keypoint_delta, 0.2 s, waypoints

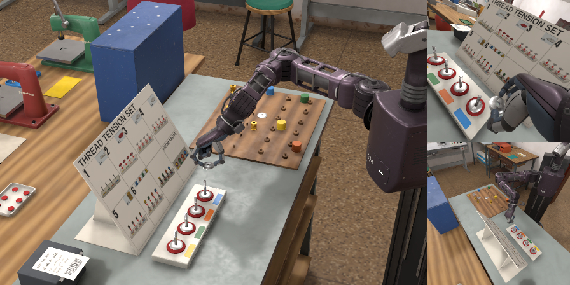R -33 1025 1378, -1 96 -29, -100 1 4, 18, tips 13 17 91, 14 59 92, 6 38 53, -9 36 47, -18 35 43. Base. Camera 1127, -1 57 82, 100 2 0

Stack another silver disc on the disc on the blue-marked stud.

R490515462480499498510498499t500505497i501493497r500500500l500500500 B500500500
